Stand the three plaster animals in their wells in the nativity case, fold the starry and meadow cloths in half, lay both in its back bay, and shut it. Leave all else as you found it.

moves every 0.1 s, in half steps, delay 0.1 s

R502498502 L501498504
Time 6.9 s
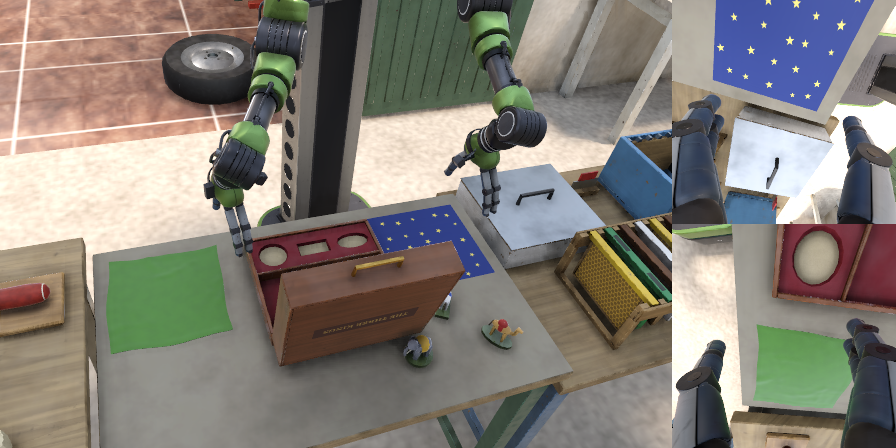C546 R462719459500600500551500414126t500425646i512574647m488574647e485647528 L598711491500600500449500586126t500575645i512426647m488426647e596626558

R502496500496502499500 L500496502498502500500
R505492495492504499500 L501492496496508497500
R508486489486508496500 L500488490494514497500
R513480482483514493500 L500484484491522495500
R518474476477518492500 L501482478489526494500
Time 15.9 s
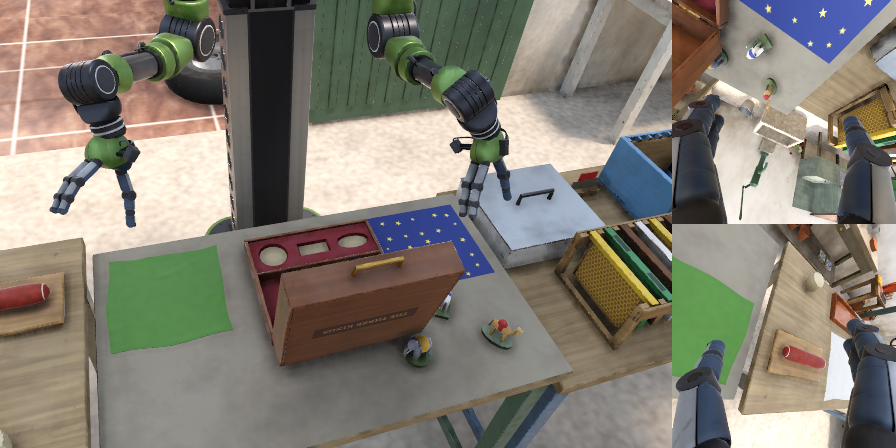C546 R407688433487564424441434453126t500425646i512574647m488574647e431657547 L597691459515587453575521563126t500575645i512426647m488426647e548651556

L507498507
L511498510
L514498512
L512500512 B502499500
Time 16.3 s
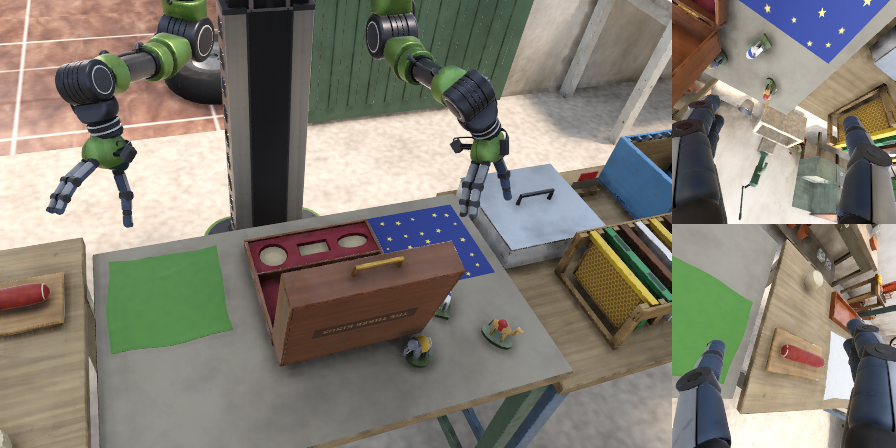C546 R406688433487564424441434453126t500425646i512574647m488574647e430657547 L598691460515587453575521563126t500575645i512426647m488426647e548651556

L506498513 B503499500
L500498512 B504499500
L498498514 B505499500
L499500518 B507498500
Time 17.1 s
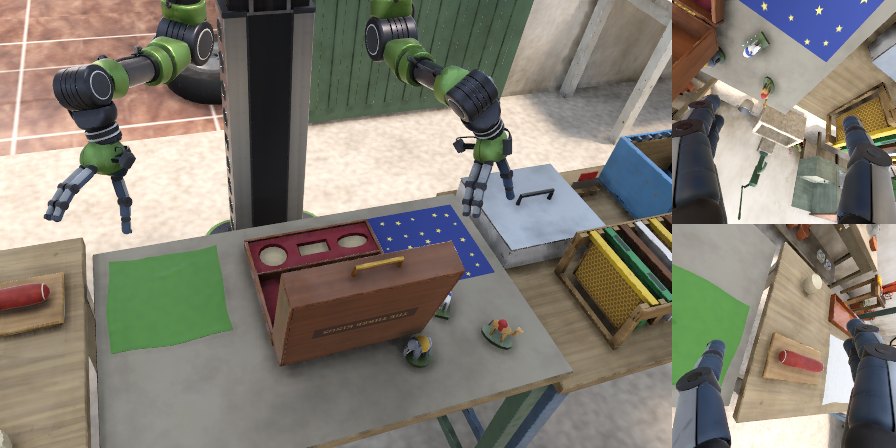C546 R406688428487564424441434453126t500425646i512574647m488574647e431657542 L599691460515587453575521563126t500575645i512426647m488426647e547652555

L497498532 B512497500
L497500534 B512497500
L499500536 B513496500
L498500538 B514496500
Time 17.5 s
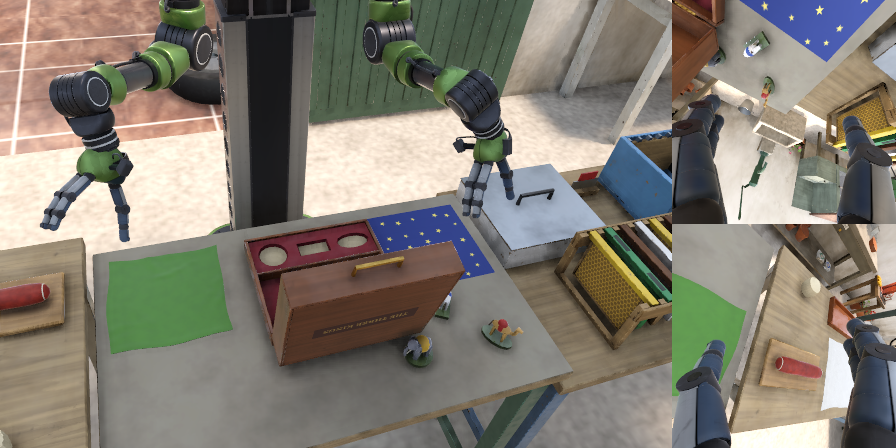C546 R406688422487564424441434453126t500425646i512574647m488574647e431657537 L599691460515587453575521563126t500575645i512426647m488426647e546654555

L498498540 B515496500
L496500540 B515497500
L496500542 B516496500
L497500544 B516496500
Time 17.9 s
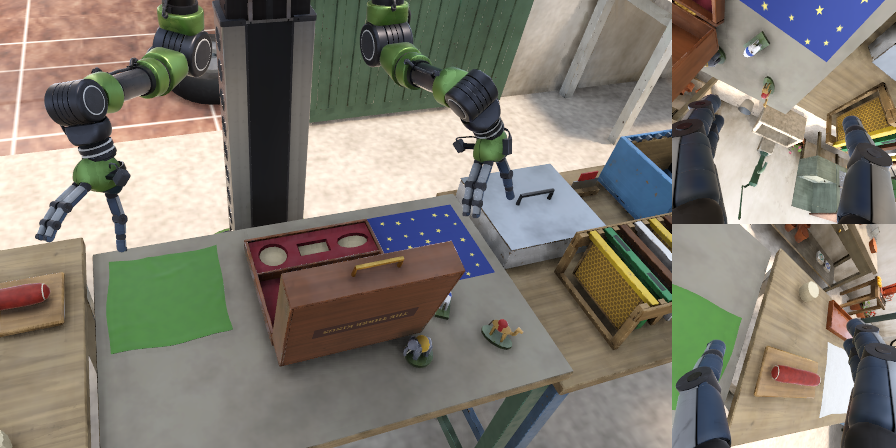C546 R407688416487564424441434453126t500425646i512574647m488574647e431657531 L599691460515587453575521563126t500575645i512426647m488426647e545655554

L497498544 B516496500
L497498546 B516496500
L497498546 B517495500
L497498546 B517496500
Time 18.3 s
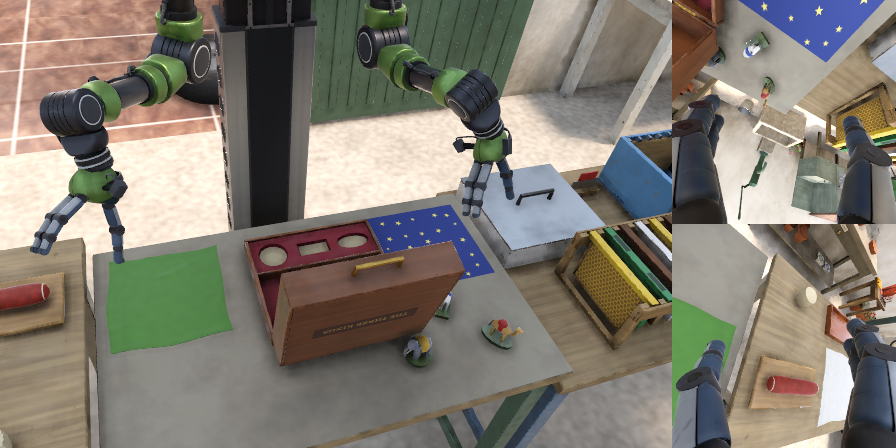C546 R407688409487564424441434453126t500425646i512574647m488574647e432657524 L599691460515587453575521563126t500575645i512426647m488426647e543656553

L495500544 B517496500
L497500544 B516496500
L497500544 B516496500
L497500544 B516496500
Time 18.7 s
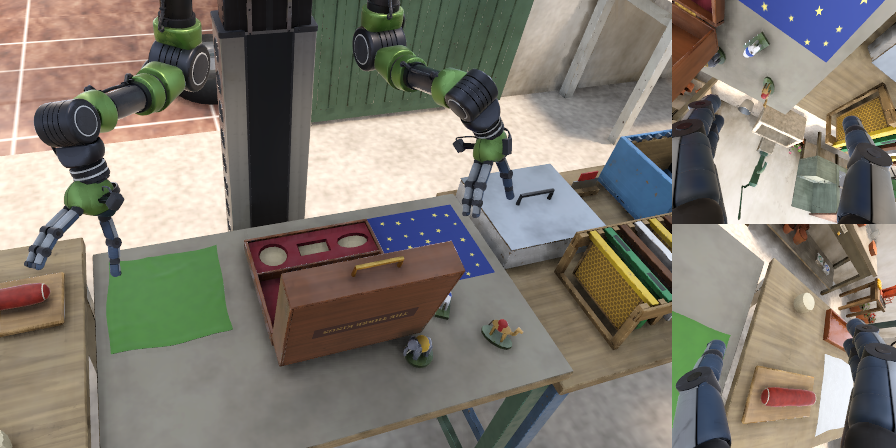C546 R408688401487564425441434453126t500425646i512574647m488574647e432657516 L599691460515587453575521563126t500575645i512426647m488426647e541657552

L497498544 B516496500
L498500542 B515496500
L496498538 B514496500
L496500538 B513496500
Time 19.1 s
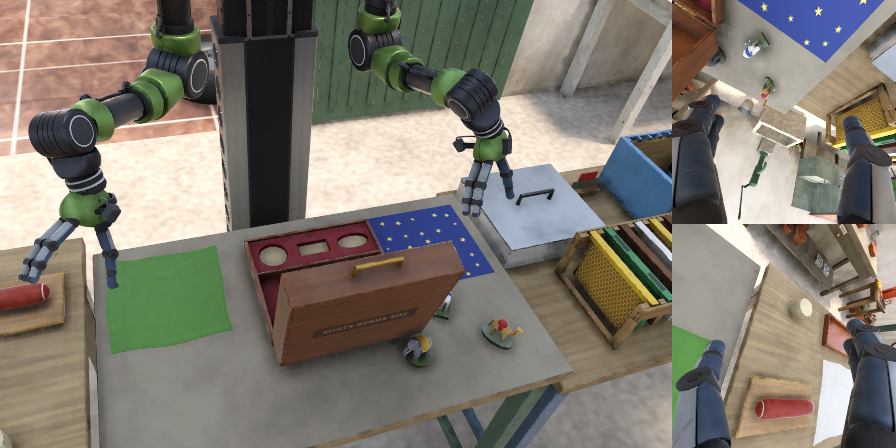C546 R408688394487564424441434453126t500425646i512574647m488574647e433657509 L599691461515587453575521563126t500575645i512426647m488426647e538657551

L497498536 B513497500
L497500536 B512497500
L499498532 B511497500
L499500530 B510497500
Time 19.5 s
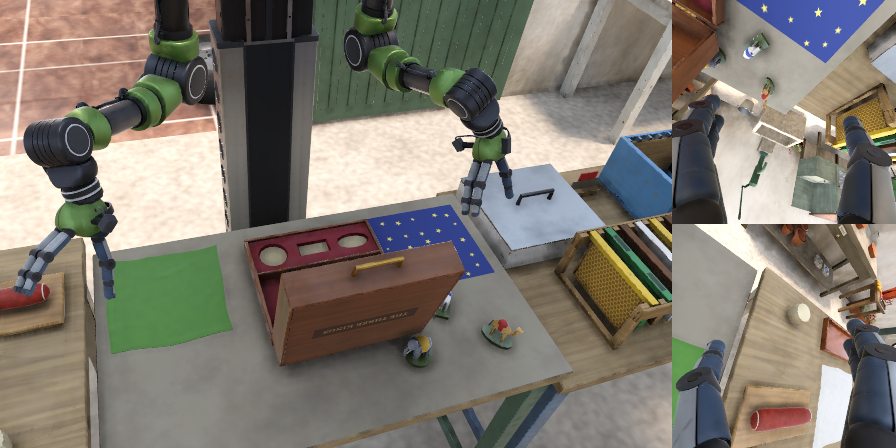C546 R409688389487564424441434453126t500425646i512574647m488574647e433657504 L599691461515587453575521563126t500575645i512426647m488426647e536656550

L498498526 B510498500
L498500524 B509498500
L499500522 B507498500
L499500518 B506498500
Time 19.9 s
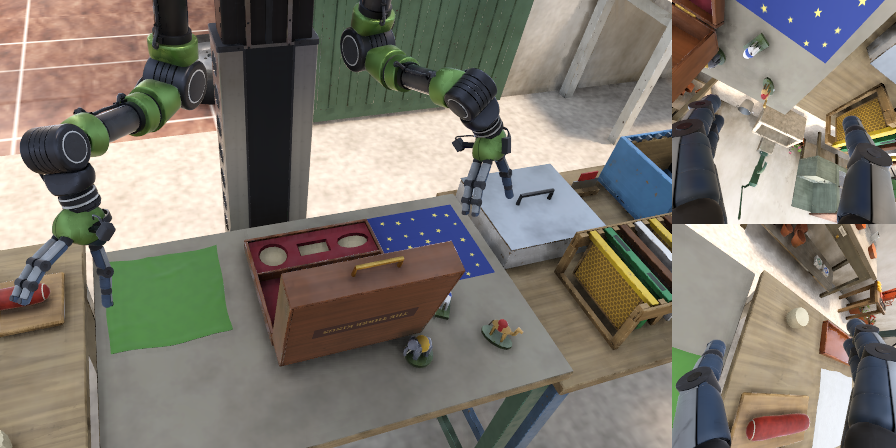C546 R409688385487564424441434453126t500425646i512574647m488574647e433657499 L599691461515587453575521563126t500575645i512426647m488426647e534656549

L498498516 B505499500
L498498514 B504499500
hold
L501500506
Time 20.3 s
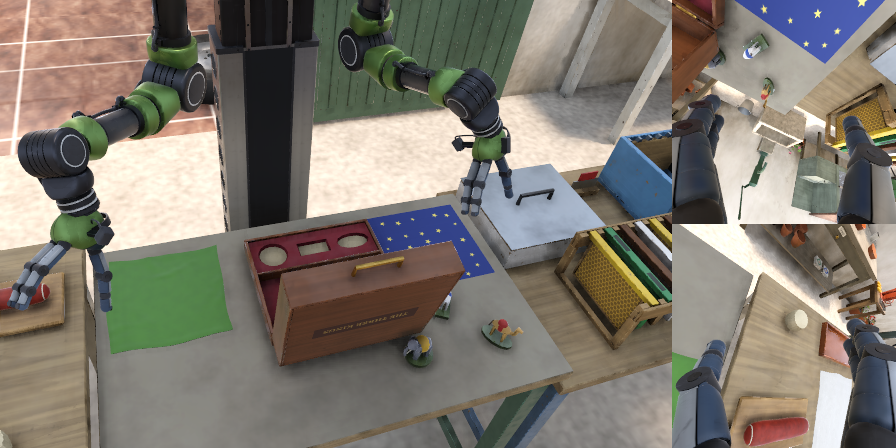C546 R409688383487564424441434453126t500425646i512574647m488574647e434657497 L599691461515587453575521563126t500575645i512426647m488426647e532656548

hold
hold
hold
hold
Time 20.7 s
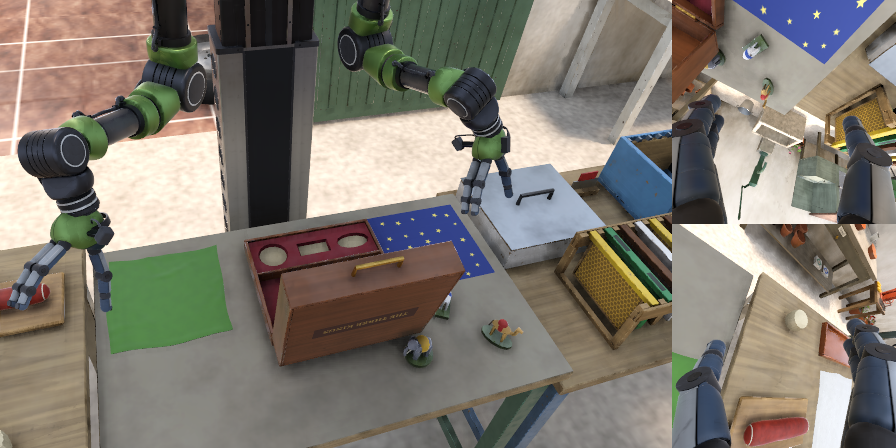C546 R409688383487564424441434453126t500425646i512574647m488574647e433657497 L599691462515587453575521563126t500575645i512426647m488426647e532656549

hold
R500502502 L500504502
R499514504e500516500 L499514504e500516500
R499530504e500532500 L499530504e500532500
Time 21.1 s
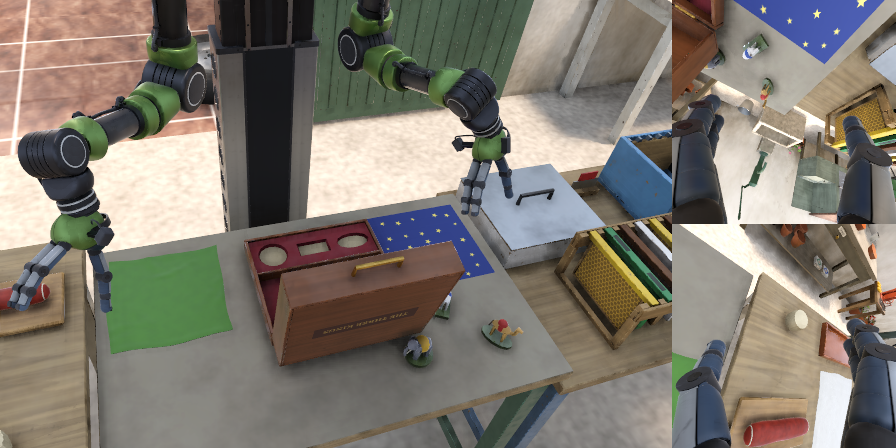C546 R409689383487564424441434453126t500425646i512574647m488574647e433657497 L599691461515587453575521563126t500575645i512426647m488426647e532656549

R500546502e500546500 L500546502e500546500
R500558502e500550500 L500560502e500550500
R500562500e500552502 L500562500e500552502
R500558502e500552502 L500558502e500552500
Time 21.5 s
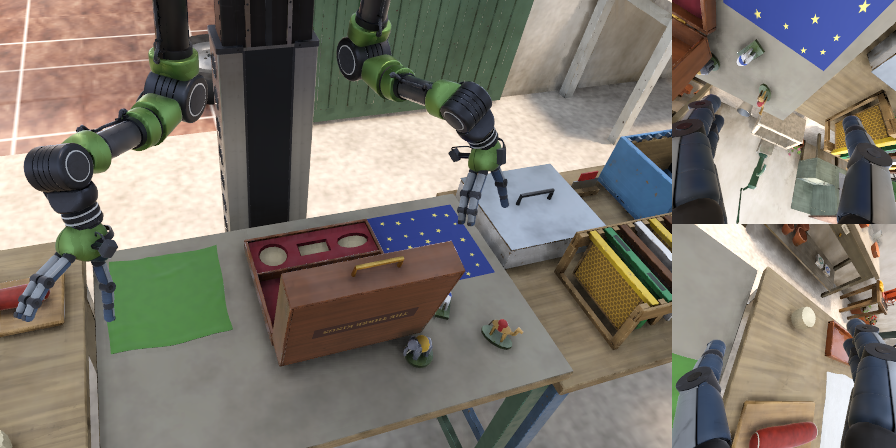C546 R409697383487564424441434453126t500425646i512574647m488574647e433663497 L599700462515587453575521563126t500575645i512426647m488426647e532662549

R500550502e500552500 L500550502e500552500
R499550504e500552500 L499550504e500552500
R499548504e500552500 L499548504e500552500
R500548502e500552500 L500548502e500552500
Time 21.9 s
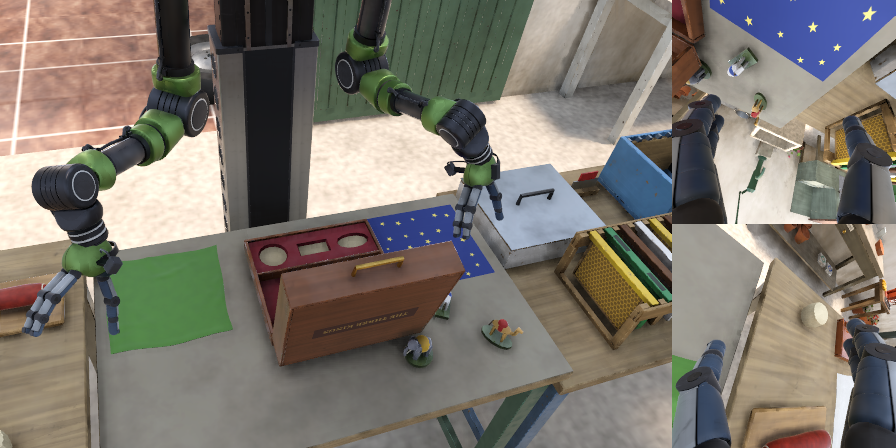C546 R409707383487564424441434453126t500425646i512574647m488574647e434672497 L599710462515587453575521563126t500575645i512426647m488426647e532671549

R500550502e500552500 L500550502e500552498
R502550502e500552500 L500550502e500552498
R502542502e500552498 L500544502e500552498
R500528502e498544498 L500530502e503544496
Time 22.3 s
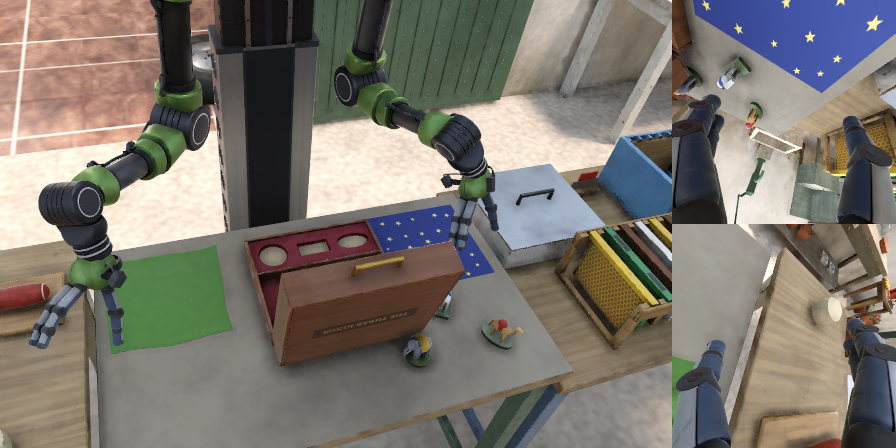C546 R409716383487564424441434453126t500425646i512574647m488574647e434681497 L599718462515587453575521563126t500575645i512426647m488426647e532680549

R500512502
hold
hold
hold
hold
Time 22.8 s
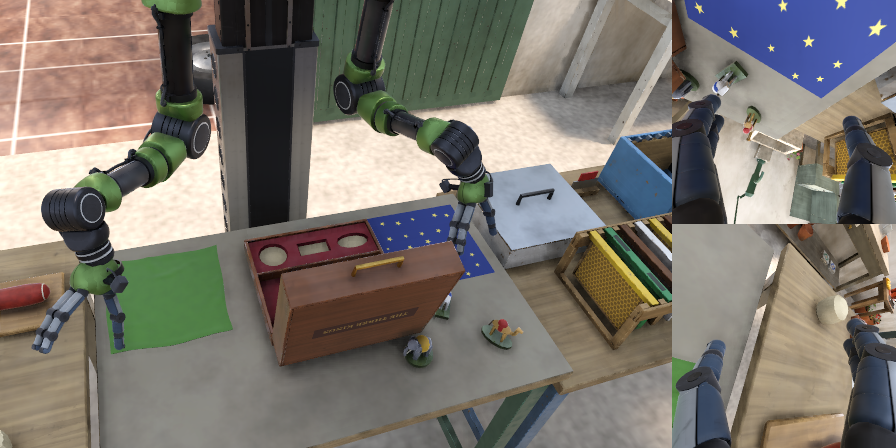C546 R409718383487564424441434453126t500425646i512574647m488574647e433687497 L599721462515587453575521563126t500575645i512426647m488426647e532686549

L498496498502504498500t500498501i500502501m500502501
L495492491504510499500t500492503i500506502m500506502
L491488482507516497500t500495500i500505500m500505500
L487486478509522495500t500493499i500508499m500508499
L484486473511528494500t500494499i500504500m500504500
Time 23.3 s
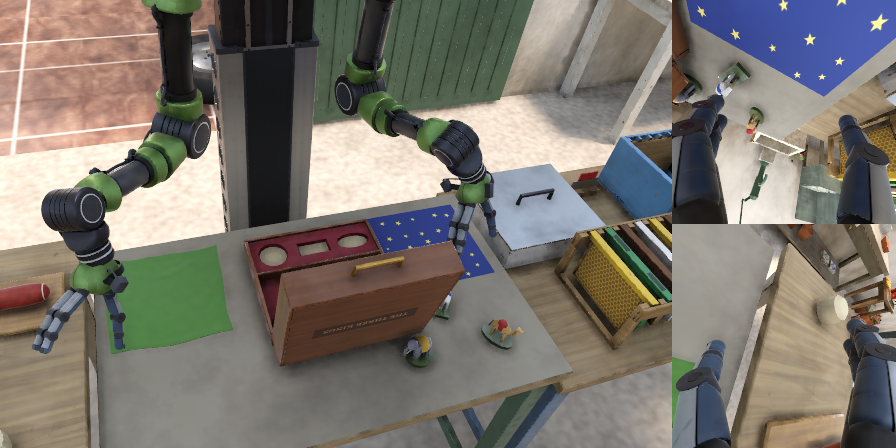C546 R409718383487564424441434453126t500425646i512574647m488574647e433687497 L598720460514588454578519560122t500570647i512430648m488430648e533686548

L484484469513532494500t500495501i500504501m500504501
L485486467513534494500t500499499i500502499m500502499
L487488468513532494500t500492499i500510499m500510499
L484490469513532494500t500491499
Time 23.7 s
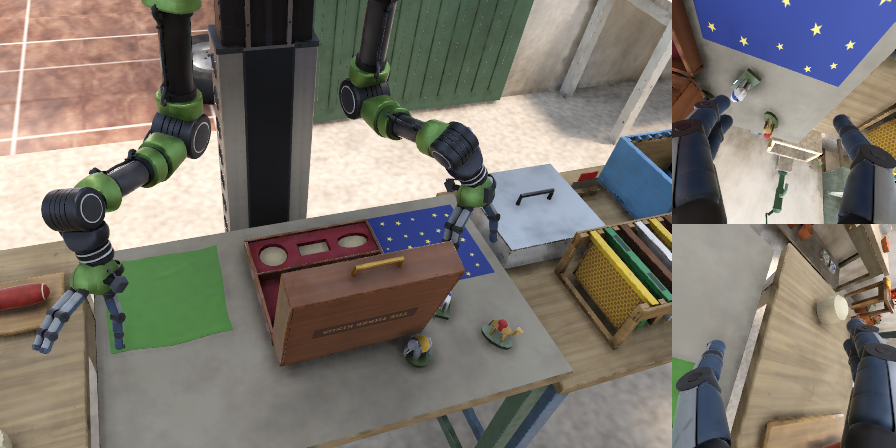C546 R409718383487564424441434453126t500425646i512574647m488574647e433687497 L595718455509591459588512546111t500564647i512436648m488436648e536686544

L482492471513532494500t500489500i500511500m500511500
L480494469513534494500t500489500i500511500m500511500
L480496469515534494500t500496500i500504500m500504500
L482498469515534496500i500502500m500502500
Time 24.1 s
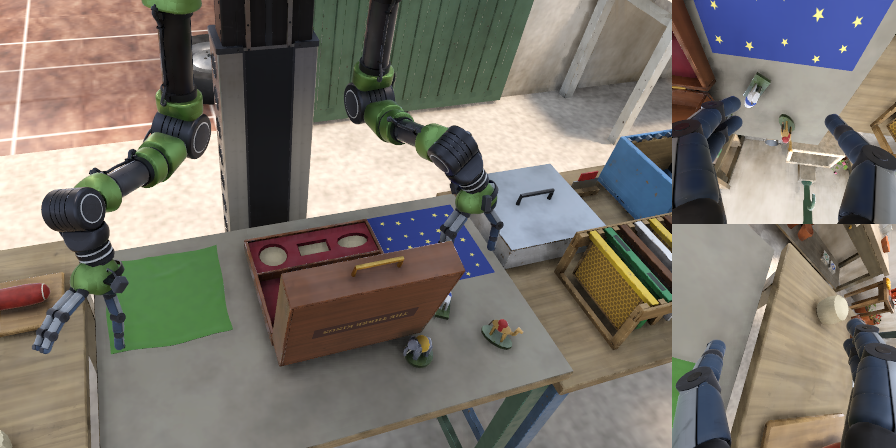C546 R409718383487564424441434453126t500425646i512574647m488574647e433687497 L592716449505593465596505529087t500553646i512448647m488448647e538687540

L482500469514534498500t500496500i500505500m500505500
L480504469512534498500i500505500m500505500
L479508466512534498500t500492500i500508500m500508500
L479512466512534498500t500496500i500505500m500505500
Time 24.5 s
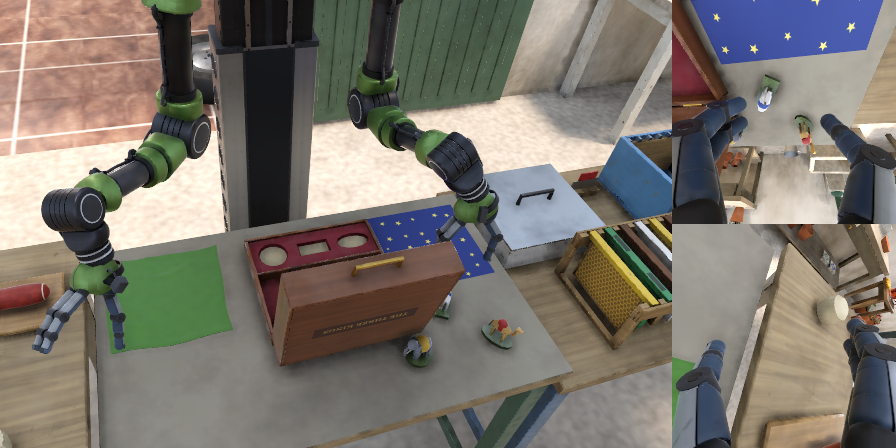C546 R409718383487564424441434453126t500425646i512574647m488574647e433687497 L589717444501596473600502509077t500548646i512453647m488453647e541687534

L477512466512534498500t500496500i500505500m500505500
L476514470512532498500t500495500i500505500m500505500
L480514473512528498500i500505500m500505500
L485512481510522498500t500495500i500505500m500505500
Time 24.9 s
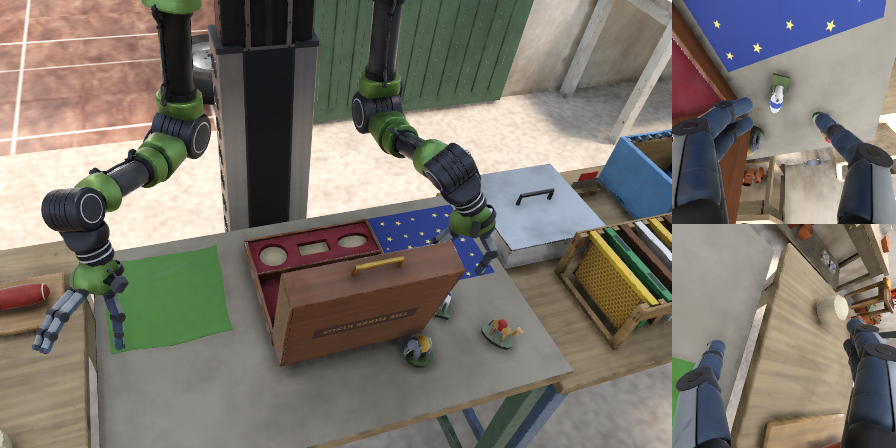C546 R409718383487564424441434453126t500425646i512574647m488574647e433687497 L585719438498598481599500488066t500543646i512459647m488459647e542687530

L490510486506516499500i500502500m500502500
L493506495502510498500t500491498i500507499m500507499
Lt500498500i500501500m500501500
L498500502500502500500t500494499i500505499m500505499
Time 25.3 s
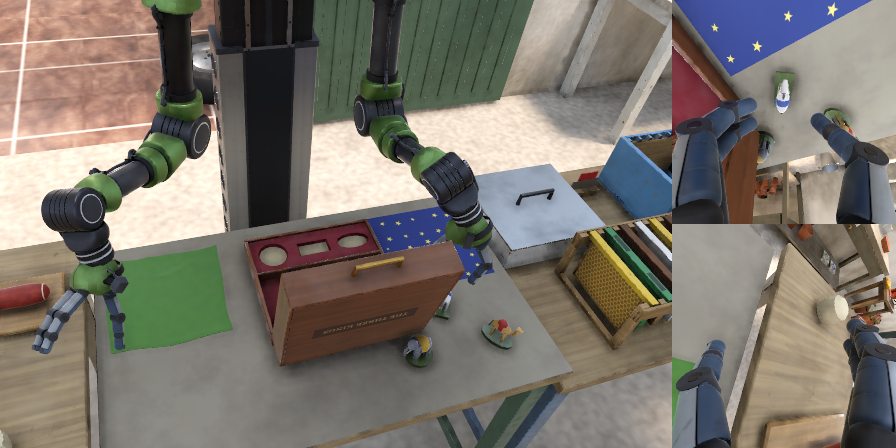C546 R409718383487564424441434453126t500425646i512574647m488574647e434687497 L583721435497599486597500477056t500537646i512464647m488464647e543686527

Lt500502500i500498500m500498500
Lt500502500
hold
hold
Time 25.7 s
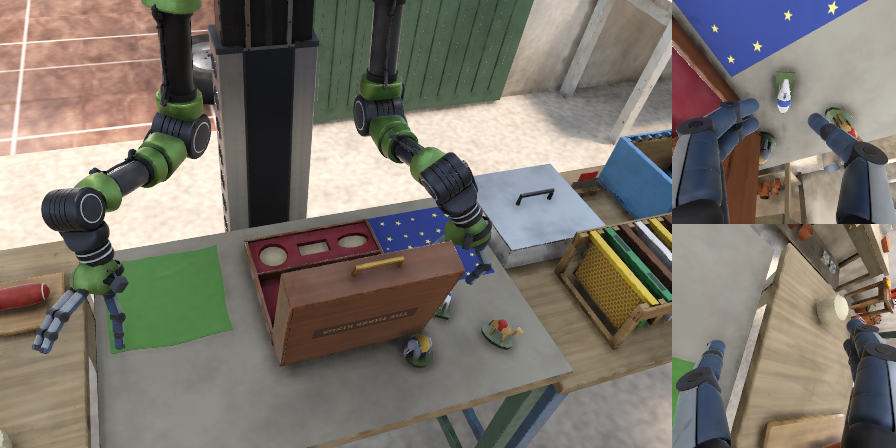C546 R409718383487564424441434453126t500425646i512574647m488574647e434687497 L582721435497599487597500476054t500536645i512465646m488465646e543686527

hold
L500500500
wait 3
L498504502
L498512502t500496500i500503500m500503500
L498522500t500498500i500502500m500502500
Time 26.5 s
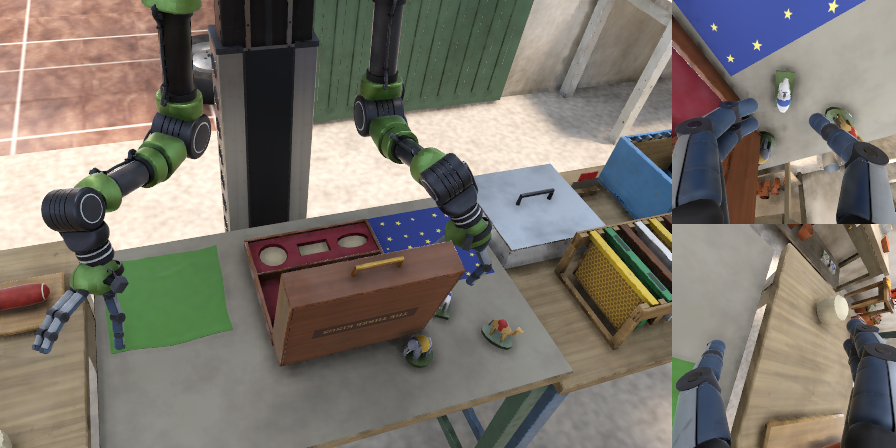C546 R409718383487564424441434453126t500425646i512574647m488574647e433687497 L582721434497599487597500476055t500536645i512464646m488464646e543686527

L498532498t500494500i500504500m500504500
L498536498t500498500
L498540498t500494499i500505499m500505499
L498538498t500499500i500503500m500503500
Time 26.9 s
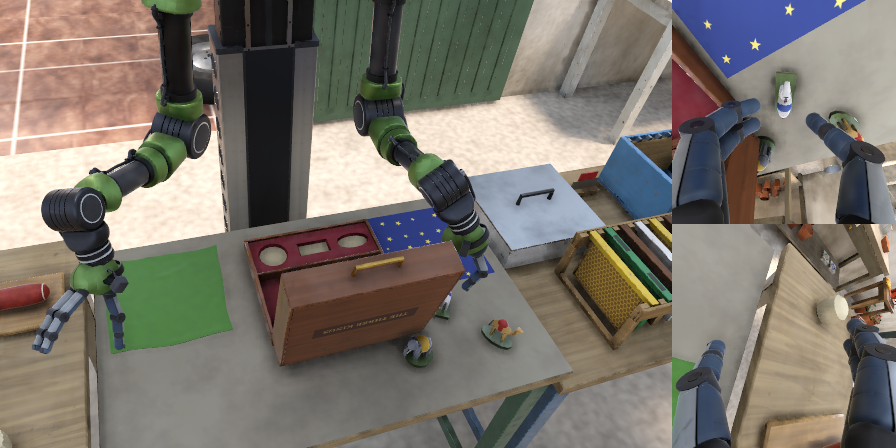C546 R409718383487564424441434453126t500425646i512574647m488574647e433687497 L582726434497599487597500476047t500532645i512467646m488467646e543686527

L498536498t500495499i500504500m500504500
L498528498t500500501i500501501m500501501
L498522498t500495500i500503500m500503500
L500512500t500502501i500500501m500500501
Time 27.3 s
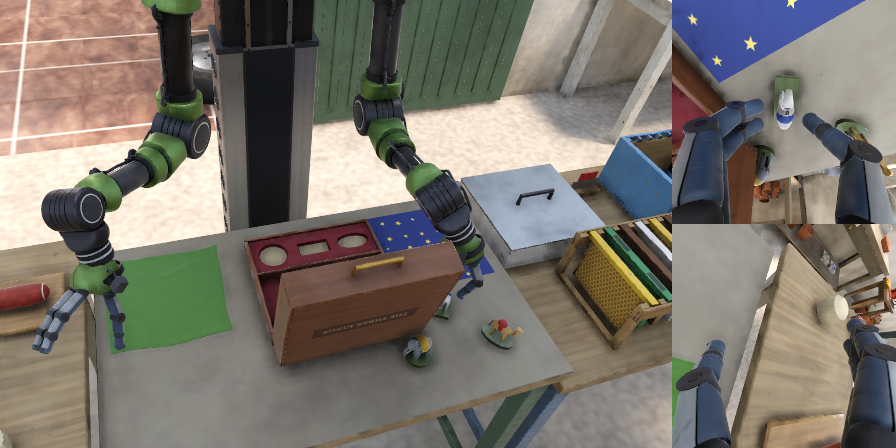C546 R409718383487564424441434453126t500425646i512574647m488574647e433687497 L581733433497599487597500476040t500529645i512471646m488471646e542686527

hold
Li500499500m500499500
L500500502t500501500
hold
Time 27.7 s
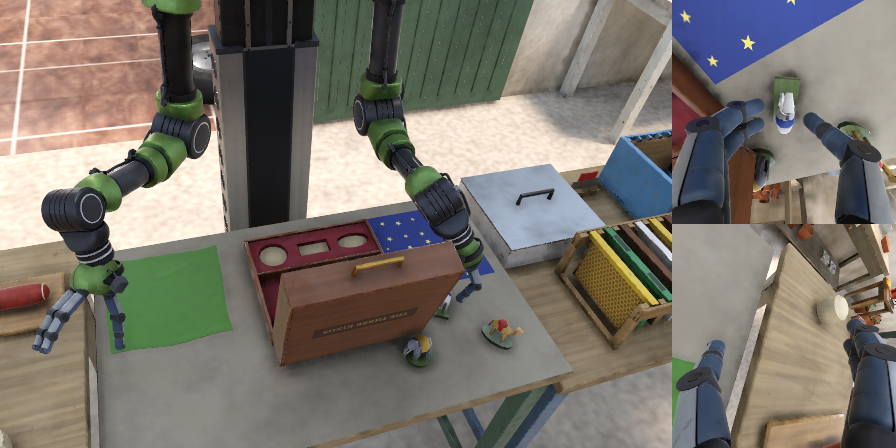C546 R409718383487564424441434453126t500425646i512574647m488574647e433687497 L581735433497599487597500476041t500530646i512471647m488471647e542686527

Lt500495500i500505500m500505500
hold
Lt500495500i500505500m500505500
Lt500495500i500505500m500505500
Lt500495500i500505500m500505500
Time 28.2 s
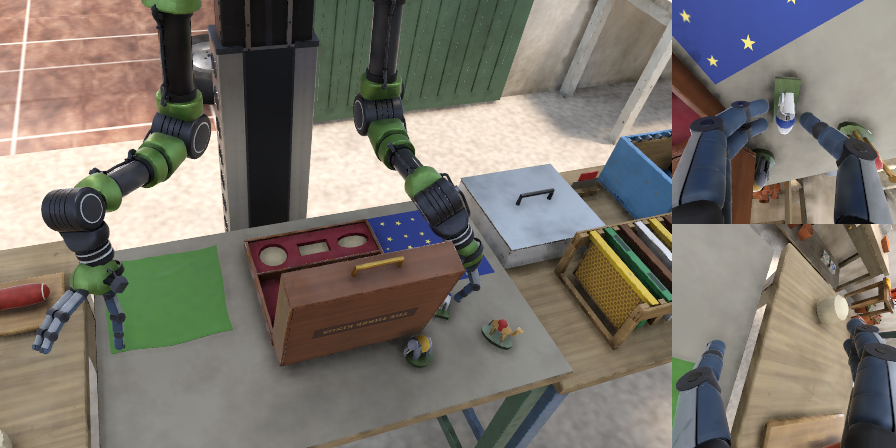C546 R409718383487564424441434453126t500425646i512574647m488574647e433687497 L581735433497599487597500476032t500525646i512476647m488476647e542686527

Lt500495500i500505500m500505500
Lt500495500i500505500m500505500
Lt500495500i500505500m500505500
Lt500495500i500505500m500505500
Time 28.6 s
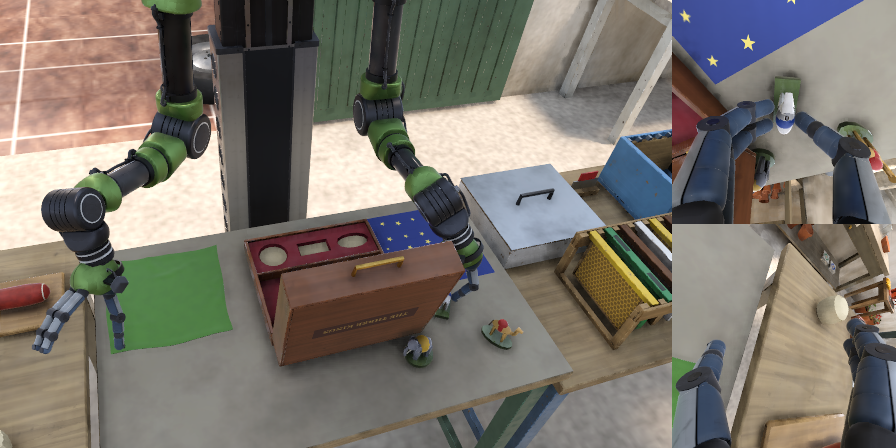C546 R409718383487564424441434453126t500425646i512574647m488574647e433687497 L581735433497599487597500476020t500519646i512482647m488482647e542686527

Lt500497500i500505500m500505500
Lt500498499i500501499m500501499
Lt500494497i500503498m500503498
Lt500491496i500505497m500505497
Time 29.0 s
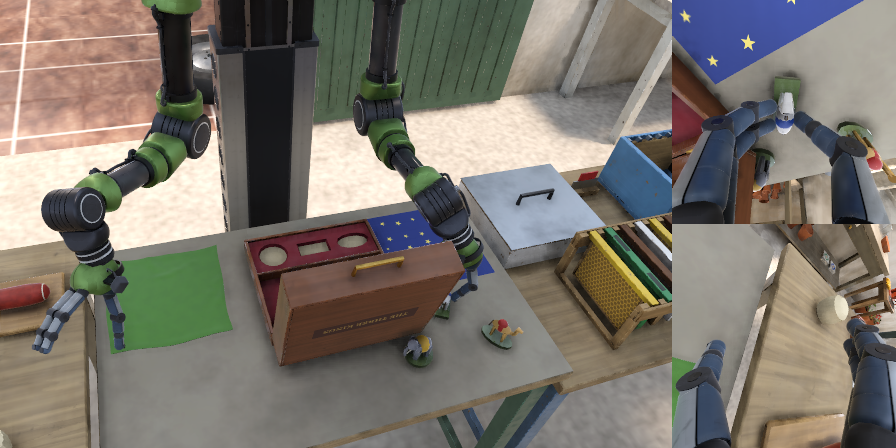C546 R409718383487564424441434453126t500425646i512574647m488574647e434687497 L581735433497599487597500476017t500518646i512484647m488484647e542686527

Lt500491497i500507498m500507498
hold
hold
L502490502
L502482502
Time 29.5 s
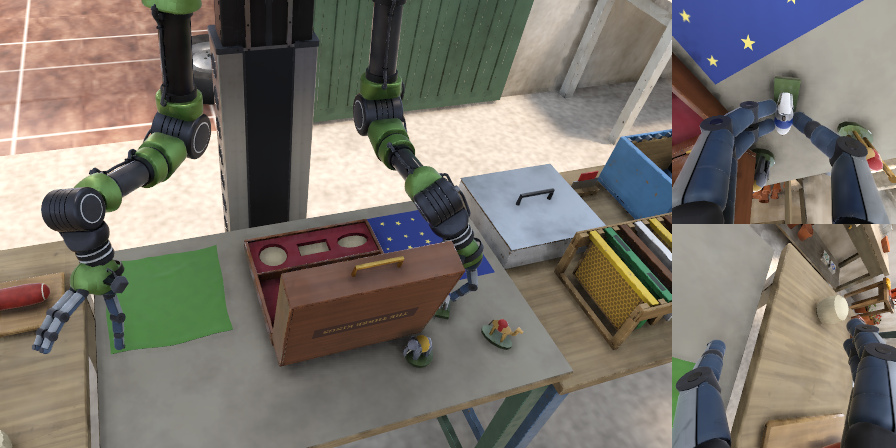C546 R409718383487564424441434453126t500425646i512574647m488574647e433687497 L581735433497599487597500476015t500517645i512484647m488484647e542686527

L502470502
L501464504
L499454510500506500500
L493450517498512500500
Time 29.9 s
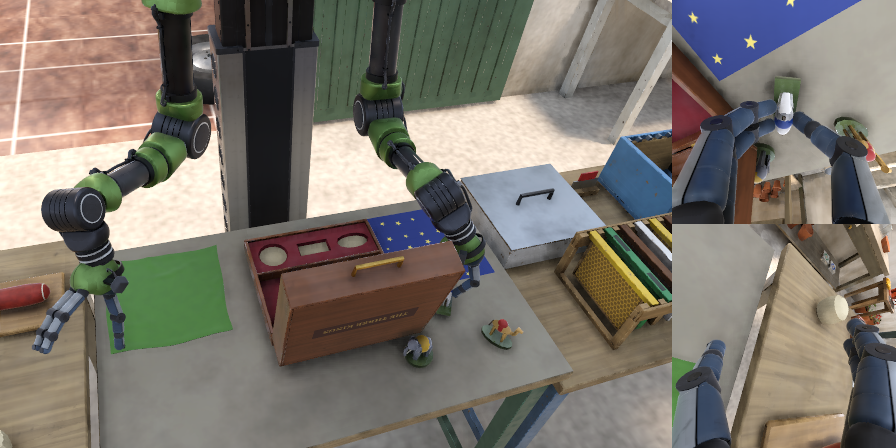C546 R409718383487564424441434453126t500425646i512574647m488574647e434687497 L582731433497599486597500476015t500517645i512484647m488484647e543686527

L477444535498522500500
L458444552496530501500
L439448568496534501500
L426458574496536501500
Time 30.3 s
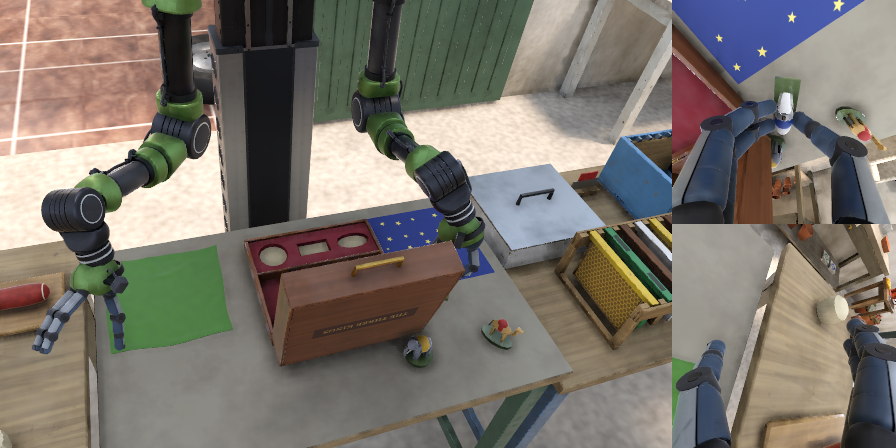C546 R409718383487564424441434453126t500425646i512574647m488574647e434687497 L578722438495599486594499466015t500517645i512484647m488484647e541687533

L423472567498536500500
L421484555498538500500
L418494546500536500500
L411498541502536500500
